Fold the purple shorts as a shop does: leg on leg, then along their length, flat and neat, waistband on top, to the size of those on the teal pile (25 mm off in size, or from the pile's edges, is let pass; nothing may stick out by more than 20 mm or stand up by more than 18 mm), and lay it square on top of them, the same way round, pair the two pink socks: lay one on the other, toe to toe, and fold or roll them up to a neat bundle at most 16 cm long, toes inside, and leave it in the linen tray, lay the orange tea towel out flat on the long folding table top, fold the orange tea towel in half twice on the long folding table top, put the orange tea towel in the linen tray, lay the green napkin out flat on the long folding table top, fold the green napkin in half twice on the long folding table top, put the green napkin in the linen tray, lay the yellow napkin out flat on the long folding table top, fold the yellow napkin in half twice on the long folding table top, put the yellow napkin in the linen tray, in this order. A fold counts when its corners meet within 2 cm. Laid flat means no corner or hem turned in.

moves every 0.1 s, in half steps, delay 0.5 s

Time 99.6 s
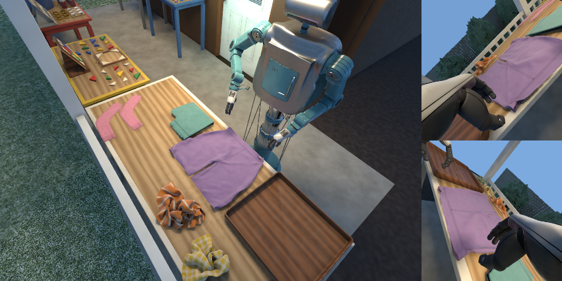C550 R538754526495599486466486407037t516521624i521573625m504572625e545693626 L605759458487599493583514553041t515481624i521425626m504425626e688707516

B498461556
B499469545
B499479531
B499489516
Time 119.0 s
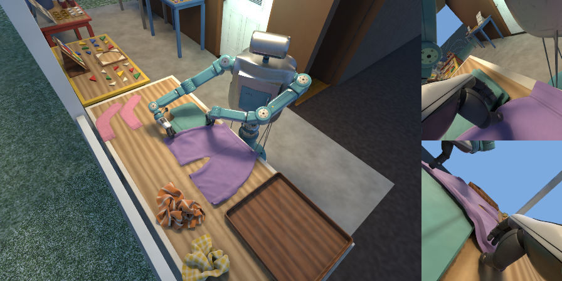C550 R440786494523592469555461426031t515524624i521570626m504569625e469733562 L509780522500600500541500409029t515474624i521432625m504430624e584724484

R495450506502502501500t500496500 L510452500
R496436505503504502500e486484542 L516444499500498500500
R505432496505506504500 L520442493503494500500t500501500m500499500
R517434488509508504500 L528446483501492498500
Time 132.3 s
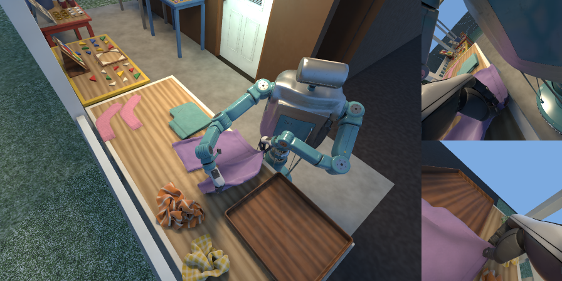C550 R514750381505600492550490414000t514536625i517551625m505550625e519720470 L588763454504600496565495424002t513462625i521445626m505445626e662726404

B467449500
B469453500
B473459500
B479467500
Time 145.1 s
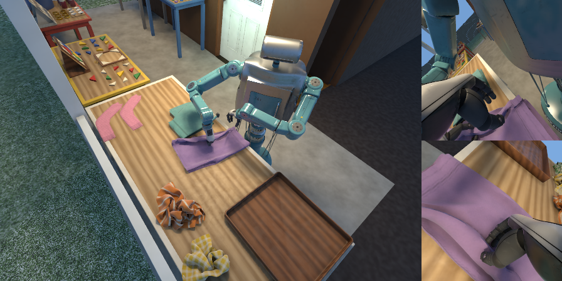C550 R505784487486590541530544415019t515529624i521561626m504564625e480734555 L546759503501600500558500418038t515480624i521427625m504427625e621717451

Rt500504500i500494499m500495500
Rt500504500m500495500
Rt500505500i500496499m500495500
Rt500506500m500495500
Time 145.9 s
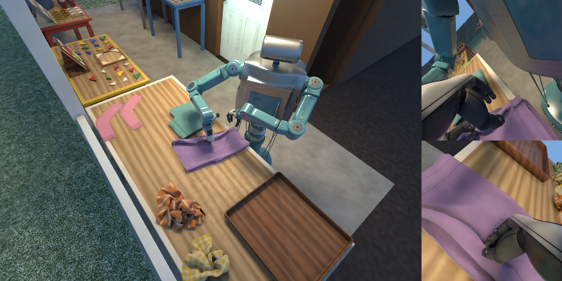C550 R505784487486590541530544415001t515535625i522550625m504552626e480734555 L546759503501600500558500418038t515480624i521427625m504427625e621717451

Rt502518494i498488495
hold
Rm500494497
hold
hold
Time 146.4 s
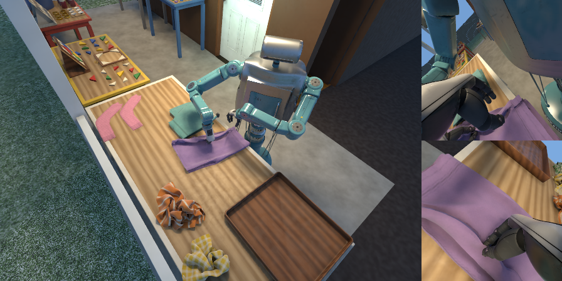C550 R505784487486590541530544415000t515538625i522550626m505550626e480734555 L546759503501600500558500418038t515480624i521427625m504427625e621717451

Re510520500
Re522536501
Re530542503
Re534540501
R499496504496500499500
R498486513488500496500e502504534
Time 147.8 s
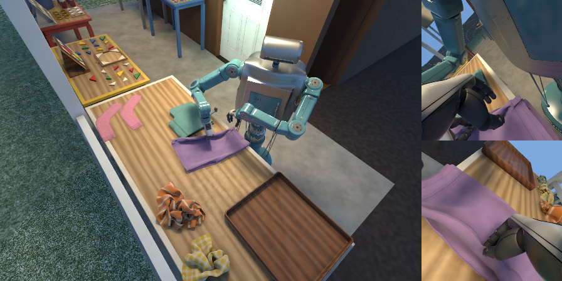C550 R504779493493597522532523408000t514538625i520550626m504549626e484737573 L546759503500600500558500418038t515480624i521427625m504427625e621718451

R489514534466500489500
R489522532466500489500
R488528526470502490500
R491528518478502493500
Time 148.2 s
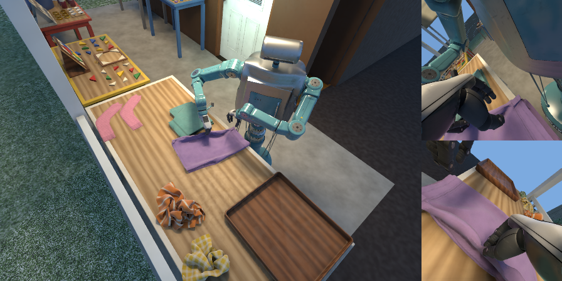C550 R502778499502600497533497406000t514537625i520550626m504549626e488731593 L546759503501600500558500418038t515480624i521427625m504427625e621718451

R496520509488500496500
R499508504
hold
R500500500500500500500
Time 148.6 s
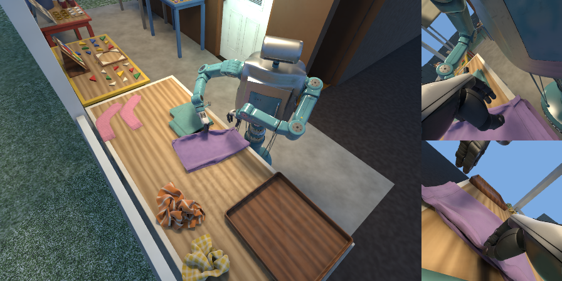C550 R500782504510596473531471409000t514537625i520550626m504549626e501733607 L546759503501600500558500418038t515480624i521427625m504427625e621718451

hold
hold
hold
Rt502515495i500490497m500497498
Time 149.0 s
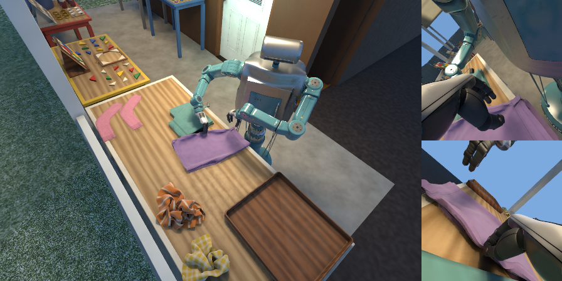C550 R500784505511594468531466411000t514537625i520550626m504549626e505735608 L546759503501600500558500418038t515480624i521427625m504427625e621718451

R499502502t501504497i501501499m500506499
R498502503t501492499i500511500m500516500
Rt501488499i500518500m500514500
R498500503t501487500i499513498m500513500
Rt500493500i500511499
R499502502t500498500i500505500
hold
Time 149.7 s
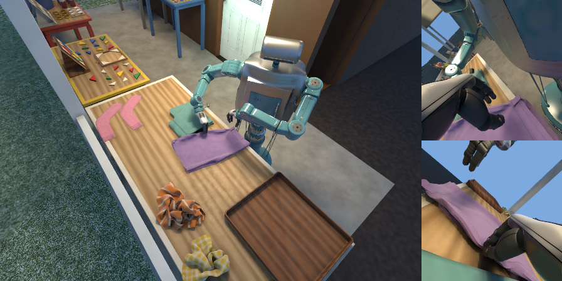C550 R499784505511594468531466411003t515536624i521552626m504556625e505735608 L546759503501600500558500418038t515480624i521427625m504427625e621718451

hold
hold
R498482506t500495500i500505500m500505500
R495462514
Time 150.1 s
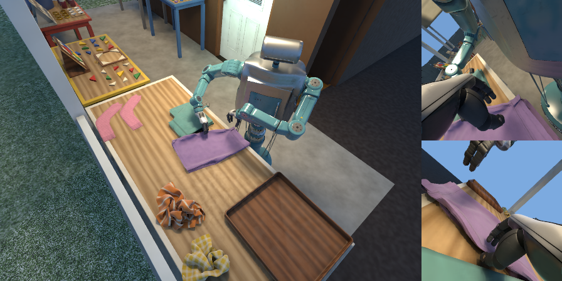C550 R499785506511594468531466411028t515525624i521568625m504568625e506735608 L546759503501600500558500418038t515480624i521427625m504427625e621718451

R495442516503506500500
R499430514506514502500
R505426514509522502500
R514426515512530501500
R516438515512528501500
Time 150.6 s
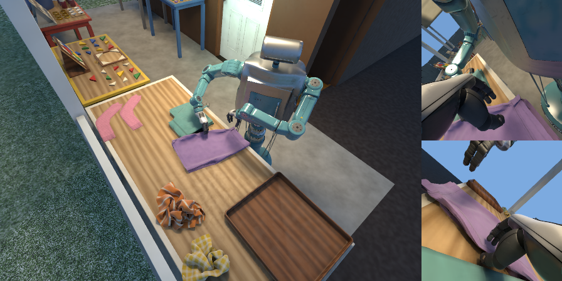C550 R499782507511594468530466411033t515523624i521571625m504571625e506733610 L546759503501600500558500418038t515480624i521427625m504427625e621718451

R508466509507516500500
hold
R500500500
hold
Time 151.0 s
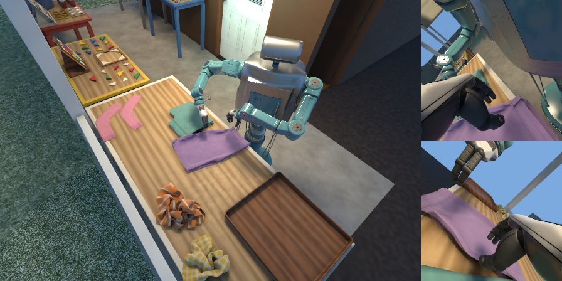C550 R499768510507596471520471407038t515520624i521573625m504573625e507726615 L546759503501600500558500418038t515480624i521427625m504427625e621718451

hold
hold
B498502497
B493506487
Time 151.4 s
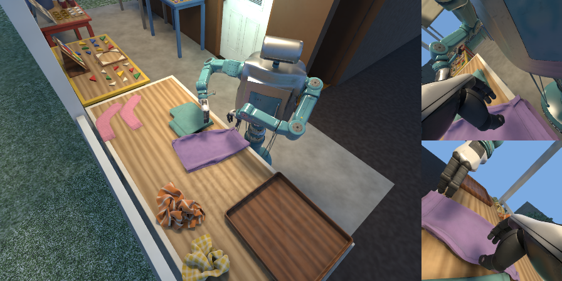C550 R500762512504597475510475404038t515520624i521573625m504573625e508725617 L546759503501600500558500418038t515480624i521427625m504427625e621718451

B486512473
B478518459
B471524447
B466528438
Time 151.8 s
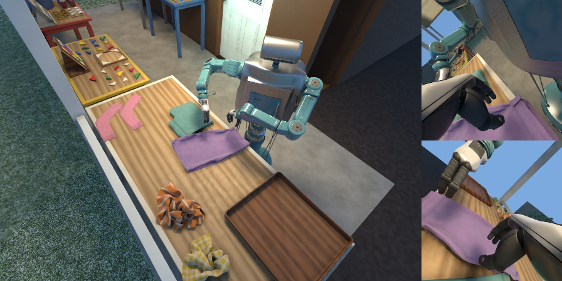C550 R500762512504597475510475404038t515520624i521573625m504573625e509725617 L546759503501600500557500418038t515480624i521427625m504427625e621718451

B463532432
B462534428
B462534427
B463532429
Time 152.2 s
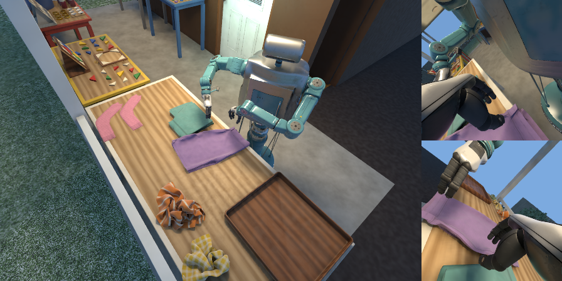C550 R507762530501597475499475403038t515520624i521573625m504573625e527725633 L551759515501600500547499412038t515480624i521427625m504427625e620718455

B465530434
B469526442
B475522452
B481516464
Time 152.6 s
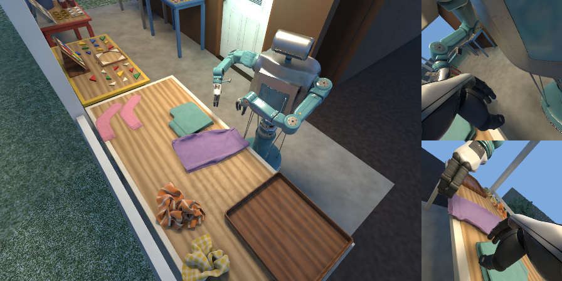C550 R524761561495597475478475406038t515520624i521573625m504573625e566725657 L565759537501600500528499404038t515480624i521427625m504427625e619718463

B488509478
hold
hold
hold
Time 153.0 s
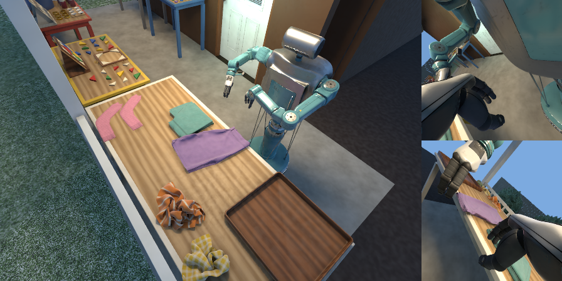C550 R544761583491597476462474411038t515520624i521573625m504573625e602725670 L579759553500600499510499400038t515480624i521427625m504427625e619718470

hold
hold
hold
hold
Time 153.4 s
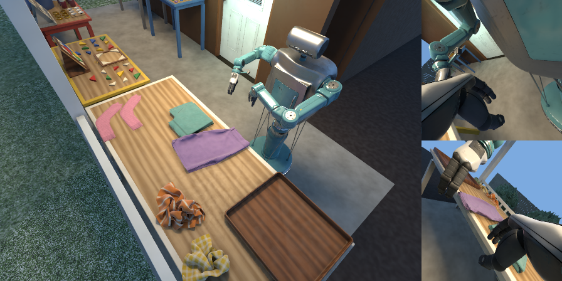C550 R548762587490597477458475413038t515520624i521573625m504573625e610725672 L582759556500600499506499400038t515480624i521427625m504427625e619718472

R500502500 L500502500
R500512500e502512497 L500510500e500526503
R497528500e506536489 L500526500e501554506
R496546499501500498500e506554485 L500544500e499574504
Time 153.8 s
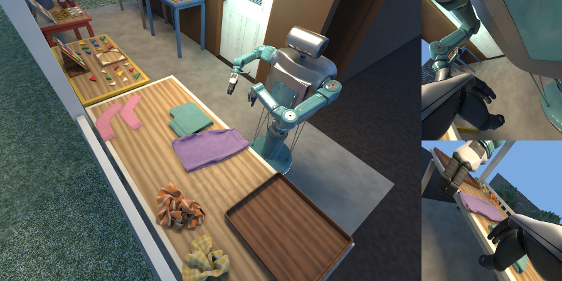C550 R548762587490597477459475413038t515520624i521573625m504573625e610725672 L582759556500600500506499400038t515480624i521427625m504427625e619718472

R497560498502500497500e500552487 L498554499501500498500e499578504
R497564498504500495500e493544492 L498554499e498574503
R497560498504500495500e492538494 L500548500e496566502
R497550498e492536494 L502540501e493558500
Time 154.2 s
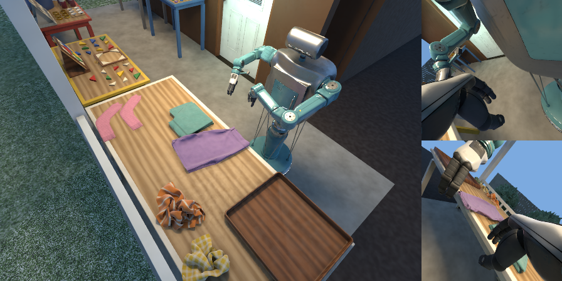C550 R548764587490597477458475413038t515520624i521573625m504573625e610728671 L582762556500600500506500400038t515480624i521427625m504427625e619723472

R498548499502500497500e492536494 L500538500e490556500
R498550499504500495500e491536496 L500540500e490558500
R498546499e491534496 L500536500499500502500e489556502
R498528499501500498500e495524496 L502520501e490542503
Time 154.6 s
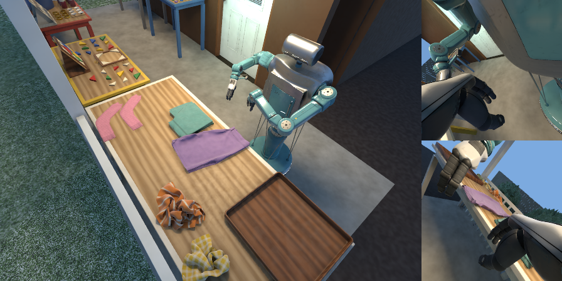C550 R547777587493598479458478412038t515520624i521573625m504573625e610738669 L582773555501600500506500400038t515480624i521427625m504427625e619739473

hold
hold
hold
hold
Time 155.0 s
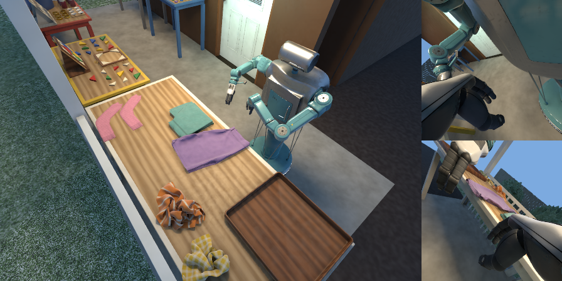C550 R547788587496598481457481412038t515520624i521573625m504573625e608745668 L582781555501600500506500400038t515480624i521427625m504427625e617751473

hold
R486504482t500497500i500503500m500503500 L491498476500492500500t500502500i500497500m500498500e503482472
R472510464503500500500t500495500i500505500m500505500 L483496450500482500500t500505500i500495500m500495500
R461514445504498501500 L473492422500472500500e527482438
